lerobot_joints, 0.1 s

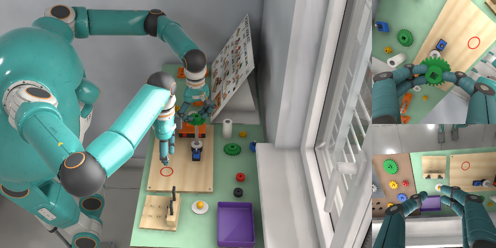R joints 84 85 -49 124 101 -96 -21, 397 -270 262, 0 0 -100, 13 99 0, 25, tips 0 -21 145, 12 21 146, -12 21 146. L joints 97 33 -68 86 -99 92 -85, 504 8 157, 2 1 -100, -92 -38 -2, 25, tips 0 23 129, 12 -19 130, -12 -19 131. Torso joints 438. Base. Camera 414 -1147 1114, 3 76 -65, 100 -7 -3
{"right_j1.pos": 83.8, "right_j2.pos": 84.9, "right_j3.pos": -49.1, "right_j4.pos": 124.1, "right_j5.pos": 101.1, "right_j6.pos": -96.0, "right_j7.pos": -21.3, "right_grip.pos": 20, "right_thumb_x.pos": 0.0, "right_thumb_y.pos": -21.4, "right_thumb_z.pos": 145.4, "right_index_x.pos": 11.5, "right_index_y.pos": 20.8, "right_index_z.pos": 146.2, "right_middle_x.pos": -11.5, "right_middle_y.pos": 20.7, "right_middle_z.pos": 146.4, "left_j1.pos": 96.6, "left_j2.pos": 32.8, "left_j3.pos": -68.2, "left_j4.pos": 85.8, "left_j5.pos": -98.7, "left_j6.pos": 92.3, "left_j7.pos": -85.1, "left_grip.pos": 20, "left_thumb_x.pos": 0.0, "left_thumb_y.pos": 22.8, "left_thumb_z.pos": 129.1, "left_index_x.pos": 11.5, "left_index_y.pos": -18.7, "left_index_z.pos": 130.3, "left_middle_x.pos": -11.5, "left_middle_y.pos": -19.2, "left_middle_z.pos": 130.8, "t1.pos": 438.0, "forward.pos": 0.0, "left.pos": 0.0, "turn_left.pos": 0.0}

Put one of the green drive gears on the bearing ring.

{"right_j1.pos": 83.8, "right_j2.pos": 84.9, "right_j3.pos": -49.1, "right_j4.pos": 124.1, "right_j5.pos": 101.1, "right_j6.pos": -96.0, "right_j7.pos": -21.3, "right_grip.pos": 20, "right_thumb_x.pos": 0.0, "right_thumb_y.pos": -21.2, "right_thumb_z.pos": 145.3, "right_index_x.pos": 11.5, "right_index_y.pos": 20.6, "right_index_z.pos": 146.2, "right_middle_x.pos": -11.5, "right_middle_y.pos": 20.6, "right_middle_z.pos": 146.0, "left_j1.pos": 95.9, "left_j2.pos": 32.5, "left_j3.pos": -68.7, "left_j4.pos": 85.5, "left_j5.pos": -99.4, "left_j6.pos": 91.5, "left_j7.pos": -85.2, "left_grip.pos": 8, "left_thumb_x.pos": 0.0, "left_thumb_y.pos": 19.0, "left_thumb_z.pos": 127.6, "left_index_x.pos": 11.5, "left_index_y.pos": -15.5, "left_index_z.pos": 129.2, "left_middle_x.pos": -11.5, "left_middle_y.pos": -14.9, "left_middle_z.pos": 129.4, "t1.pos": 438.1, "forward.pos": 0.2, "left.pos": 0.1, "turn_left.pos": 0.0}
